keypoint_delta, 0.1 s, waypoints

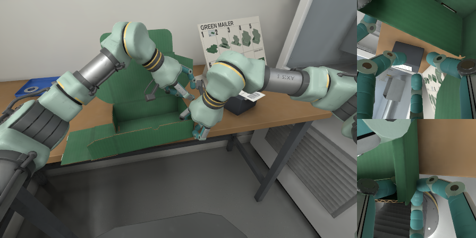R 50 370 404, -24 93 28, 92 31 -25, 6, tips 0 -17 143, 6 4 142, -8 5 140. L 33 285 498, 62 74 25, -78 53 33, 34, tips 0 25 147, 21 -12 146, -22 -12 147. Base. Camera 402, 0 63 78, 100 0 0

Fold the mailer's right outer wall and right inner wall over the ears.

R501500500504501499493498501t501517490i487482485m503496498 L497502500496503502503498499t500501500i501499500m500500500 B500500500
